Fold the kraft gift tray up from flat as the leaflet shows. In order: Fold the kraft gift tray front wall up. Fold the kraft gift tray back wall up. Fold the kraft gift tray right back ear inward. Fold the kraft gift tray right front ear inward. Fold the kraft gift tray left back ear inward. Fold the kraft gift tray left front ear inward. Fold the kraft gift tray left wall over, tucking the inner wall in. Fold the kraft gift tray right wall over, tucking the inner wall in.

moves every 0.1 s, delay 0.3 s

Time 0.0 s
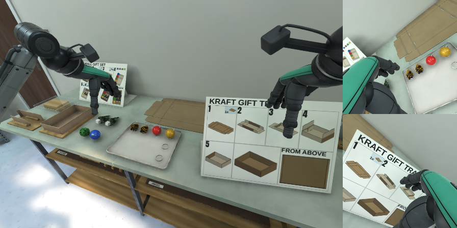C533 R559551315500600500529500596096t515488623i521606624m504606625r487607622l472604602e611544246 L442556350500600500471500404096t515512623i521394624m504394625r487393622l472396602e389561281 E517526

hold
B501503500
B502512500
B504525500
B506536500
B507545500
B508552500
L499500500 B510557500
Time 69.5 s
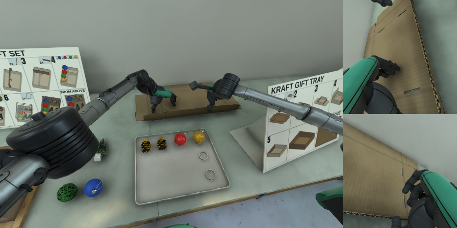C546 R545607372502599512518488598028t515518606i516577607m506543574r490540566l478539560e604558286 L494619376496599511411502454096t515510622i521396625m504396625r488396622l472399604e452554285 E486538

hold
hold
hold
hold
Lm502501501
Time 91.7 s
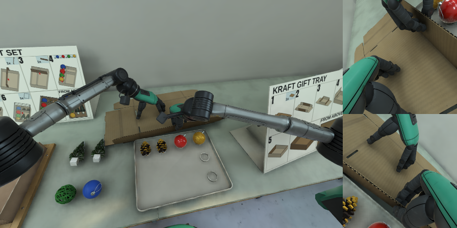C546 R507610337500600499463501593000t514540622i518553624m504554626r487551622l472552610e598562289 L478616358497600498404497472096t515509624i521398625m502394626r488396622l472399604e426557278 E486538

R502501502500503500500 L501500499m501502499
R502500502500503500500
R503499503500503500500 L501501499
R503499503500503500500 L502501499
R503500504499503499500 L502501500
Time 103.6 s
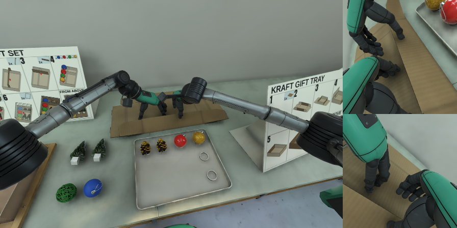C546 R509612363500600505476495597051t513512625i521577625m504578625r487578622l472580610e590564296 L480618360500600501404501471096t515510624i521398625m504399626r488396622l472399604e427559279 E486538

R499506505
Lm504503502
Rt507528493 Lm504502502
Rt507527493
Lm505501501
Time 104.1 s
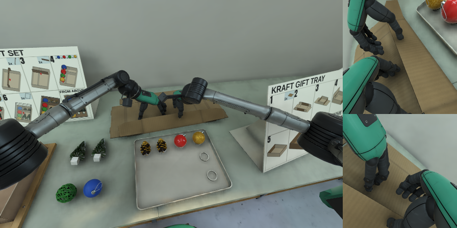C546 R509612363500600506476494597047t515516625i521577625m504578625r487578622l472580610e591564296 L480618360500600501404500471096t515510624i521398625m503400626r488396622l472399604e427559279 E486538

R498506506 Lm505500501
hold
Lm505500502
R498504504t507525494 Lm505499502
R499502503
R500500500502500501500t506523495 Lm505499501
R502497496t505520495 Lm505498501
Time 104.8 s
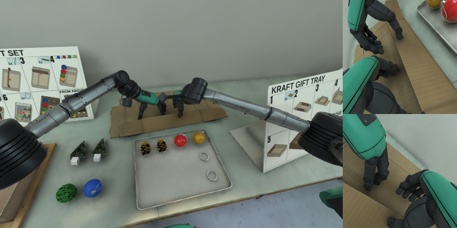C546 R509611363500600506476494597044t516519624i521577625m504578625r487578622l472580610e591564296 L480618360500600501404500471096t515510624i521398625m504398625r488396622l472399604e427559279 E486538

R503496492501500501500t503515497
R504495488t501508498 L500512496
R505497486t499500500 Lm504498502
R505499485t498494502 Lm503498502
R505501484t497490503
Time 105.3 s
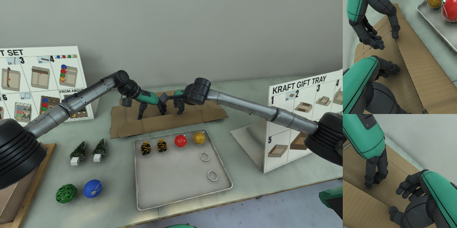C546 R510608358498600508476492597026t520537621i521577625m504578625r487578622l472580610e595562293 L480618359500600501404500471096t515510624i521398625m505397625r488396622l472399604e427559278 E486538

R504502483t497489503i500499500m500499500r500499500l500499500
R504501485t497488502i500501500m500501500r500501500l500501500 Lm503497501
R503498487t497491501i500499500m500499500r500499500l500499500
R502492492t498489500i500504500m500504500r500504500l500504500 Lm502497501
R501487497t499495500i500501500m500501500r500501500l500501500
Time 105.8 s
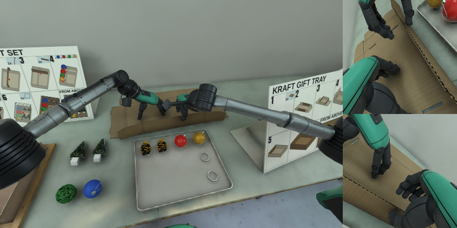C546 R513607349498600508476492597039t517524624i521577625m504578625r487578622l472580610e600561289 L480618359500600501404500471096t515510624i521398625m505397625r488396622l472399604e427559278 E486538

R501486502499500500500t500492500i500506500m500505500r500506500l500505500 Lm502497501
R501488507498500500500t500497500i500502500m500501500r500502500l500501500
R501489513498500500500t500494500i500505500m500505500r500505500l500504500 Lm502496501
R501490515498500499500t500498500i500502500m500502500r500501500l500502500
R500493513498500499500t500497500i500503500m500503500r500503500l500503500
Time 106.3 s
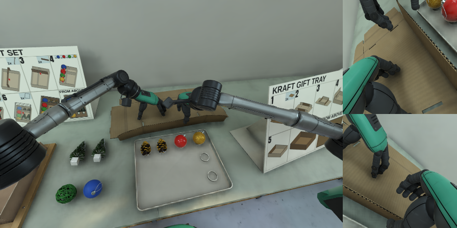C546 R513601348498600507476493597055t515512624i521582626m504582625r487583622l472584610e601559290 L480618359500600501404500471096t515510624i521398625m504397625r488396622l472399604e427559278 E486538

R500497509m500502500
L502511497
hold
hold
Lm502495501
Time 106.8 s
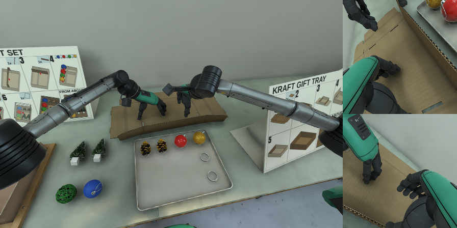C546 R514598353499600505476495597061t515509624i521585626m504585625r487586622l472588610e599558292 L480618359500600501404500471096t515510624i521398625m504397625r488396622l472399604e427559278 E486538

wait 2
R501501502 Lm501494501
R502502502
hold
L501512497
Lm502493500
hold
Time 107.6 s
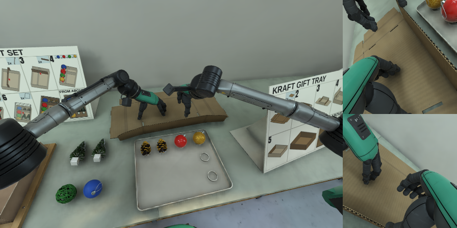C546 R514598353499600505476495597062t515509624i521585626m504586625r487586622l472588610e599558292 L480618359500600500404500471096t515510624i521398625m504397626r488396622l472399604e427559278 E486538

Rt500499500i500501500m500499500l500501499
Rt500495501i498506501m500488496r500494499 L502511497
Rt500488500i496513500m501467479r501472489l503482500
Rt500483499i495516499m502462461r502457466l506457487
Rt500485498i496513497m502475458r502465450l506453463
Ri498507498m501491472r502485459l504474453 Lm501493500
Rm501499489l501495469
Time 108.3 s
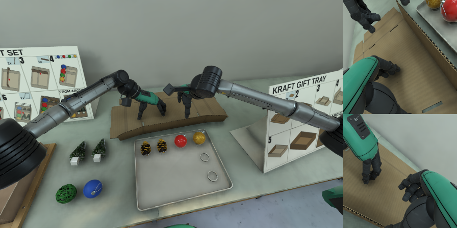C546 R514598353499600505476495597064t515497625i517598626m505553603r488556608l475565608e599558292 L480618359500600500404500471096t515510624i521398625m504397625r488396622l472399604e427559278 E486538

Rm500499496l500503489
Rr500500498l501499497
Rl500499497
Rl500500498
Rl500500499
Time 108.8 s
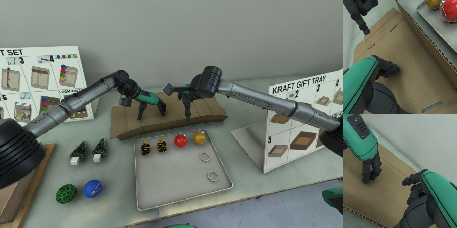C546 R514598353499600505476495597071t515488623i515606624m506543575r490541567l479539563e599558292 L480618359500600500404500471096t515510624i521398625m504396625r488396622l472399604e427559278 E486538

Rl500500499 Lm502493500
Rl500500499
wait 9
R500500504t500501500i500499500 L502509497
R499500507499500500500t501503501i500496501 L501506498498501503500
R497501512t500505501i499494502 L501501498499501502500m502493500
R496502517499500500500t500506501i500494501 L500496499500501501500
R495501520499500500500t500506502i500493502m500500499 L500494500500500500500m500499500
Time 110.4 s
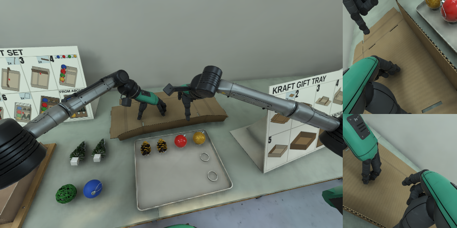C546 R514598354499600505476495597070t515489623i515604624m506543575r490540566l478539560e598558292 L480618359499600500404500471096t515510624i521398625m504394625r488396622l472399604e427559278 E486538

R494500521499500500500t500512502i500487502m500500497r500500498l501501498 L502493499m499505500
R494502521499500500500t500504500i500497500m500501500r500499500l501500500 L506496494m498506500
R494504522499500500500t500500499m500500501r500500501 L509499490m499505500
R494504523t500498498i500503498r500500501l500500501 L510500488
R494503523499500500500t500502499i500499499 L510500488m500501500
